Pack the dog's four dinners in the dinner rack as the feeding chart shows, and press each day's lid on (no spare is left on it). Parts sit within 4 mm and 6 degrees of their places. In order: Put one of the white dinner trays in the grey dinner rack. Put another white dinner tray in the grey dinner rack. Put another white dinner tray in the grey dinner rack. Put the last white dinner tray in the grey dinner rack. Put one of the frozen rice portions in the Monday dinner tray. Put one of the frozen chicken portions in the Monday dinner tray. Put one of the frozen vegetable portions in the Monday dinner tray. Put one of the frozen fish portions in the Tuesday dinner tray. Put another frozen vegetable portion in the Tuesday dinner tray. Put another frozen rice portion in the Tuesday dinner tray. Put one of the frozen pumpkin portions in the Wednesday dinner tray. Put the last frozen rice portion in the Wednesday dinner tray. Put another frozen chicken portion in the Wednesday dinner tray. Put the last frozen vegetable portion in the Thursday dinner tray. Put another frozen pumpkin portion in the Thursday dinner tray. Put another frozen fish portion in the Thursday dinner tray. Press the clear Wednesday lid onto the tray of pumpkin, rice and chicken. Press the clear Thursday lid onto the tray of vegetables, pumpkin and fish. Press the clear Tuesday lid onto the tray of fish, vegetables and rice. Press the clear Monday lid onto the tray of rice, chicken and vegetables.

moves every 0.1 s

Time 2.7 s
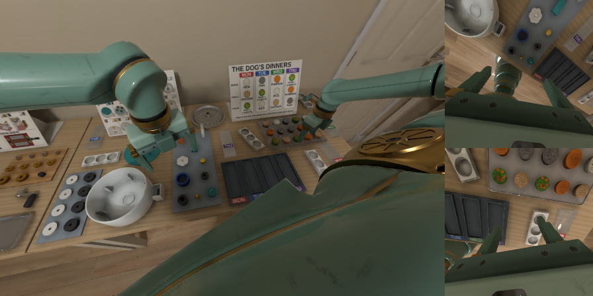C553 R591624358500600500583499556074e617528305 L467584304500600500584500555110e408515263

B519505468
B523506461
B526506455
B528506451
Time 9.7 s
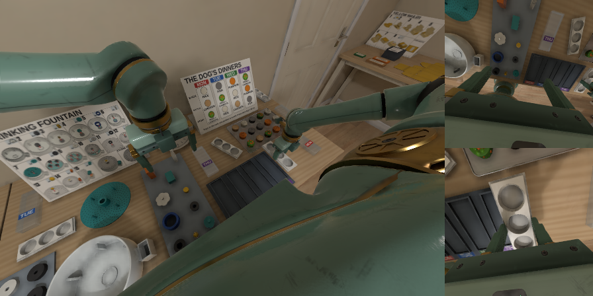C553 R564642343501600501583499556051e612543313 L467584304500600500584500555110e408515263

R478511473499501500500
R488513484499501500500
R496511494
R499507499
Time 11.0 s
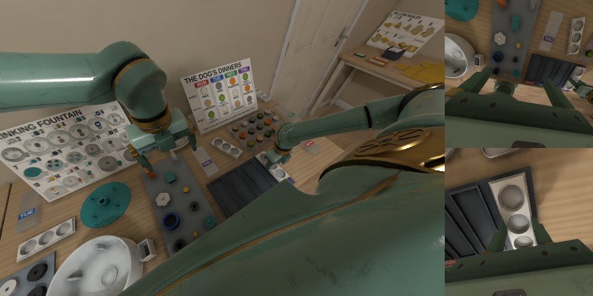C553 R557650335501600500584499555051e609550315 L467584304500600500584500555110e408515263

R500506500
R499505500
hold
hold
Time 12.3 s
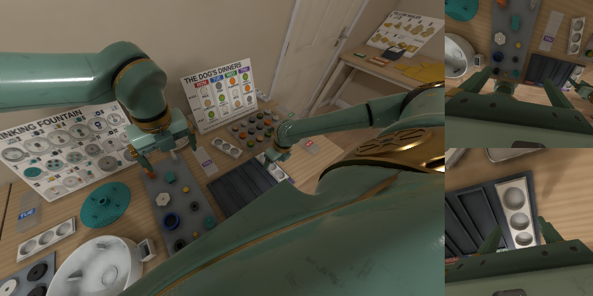C553 R555646337501600500582499557074e609549315 L467584304500600500584500555110e408515263

R463484520500492500500
R456492525500491500500e474524520
R452497528500490500500
R451498529500490500500
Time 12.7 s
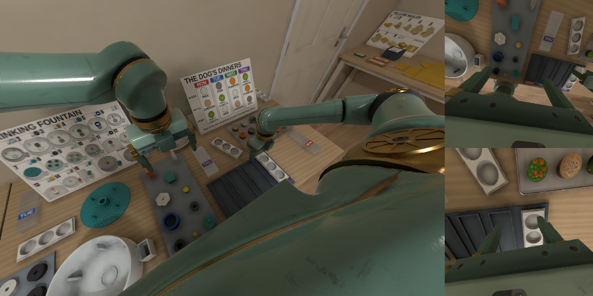C553 R537642347501600500575499567074e599559323 L467584304500600500584500555110e408515263

R452499528500490500500
R453500528501490500500
R453502527501490500500
R455505525501491500500
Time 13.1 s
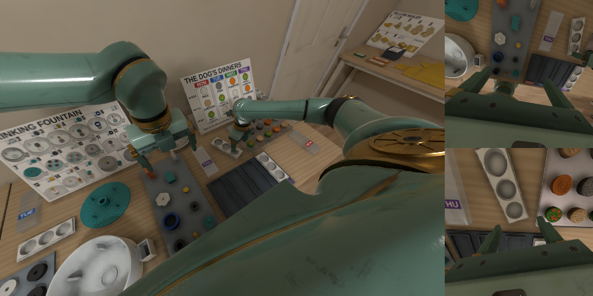C553 R517642359501600500564499577074e580568331 L467584304500600500584500555110e408515263

R463510520501492501500
R474514514501494501500
R487513507
R497510502501499500500
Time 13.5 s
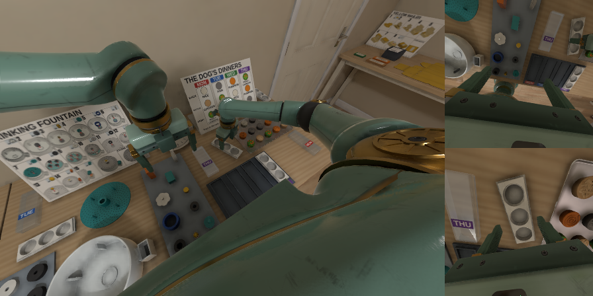C553 R505646365500600500557500582074e566573333 L467584304500600500584500555110e409515263

R501506500
hold
hold
R500501500
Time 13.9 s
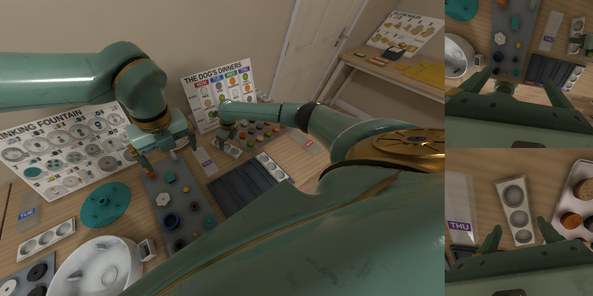C553 R505648366500600501556499583074e566574332 L467584304500600500584500555110e408515263

R500508500
R499515501
R499517501
R499513501
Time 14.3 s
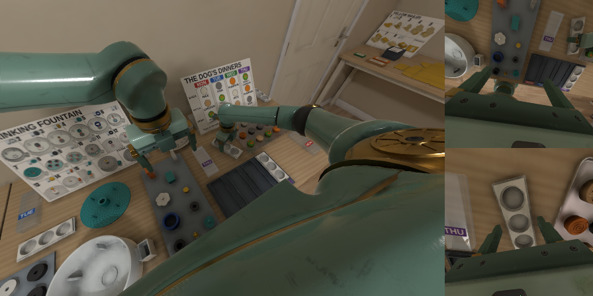C553 R505654366501600500556499583074e564576332 L467584304500600500584500555110e408515263

R500508500
R500504499
R500502499
hold
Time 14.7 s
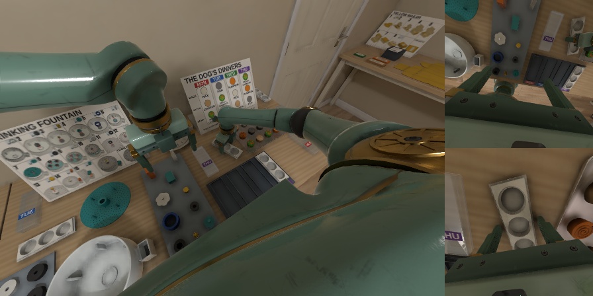C553 R504656366500600501556499583074e563578331 L467584304500600500584500555110e408515263

hold
R500499500500500500474
hold
hold
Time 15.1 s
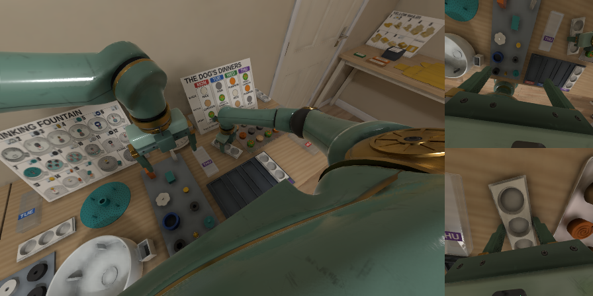C553 R505656366501600501556499583058e563578331 L467584304500600500584500555110e408515263

hold
R500498499 L499500499500500500464
R500492499 L493501498500498500500
R501484498500501500500 L485504496500495500500
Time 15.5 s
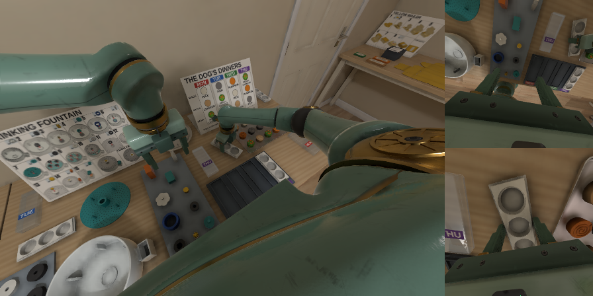C553 R504654366500600501556499583058e563577331 L465584303500600500582500557074e407516262

R506476492500503500500 L475508492500492500500
R512472484500504500500 L466511489500489500500
R522478473499507500500 L458513486500487500500
R530486464499509500500 L453515484500485500500
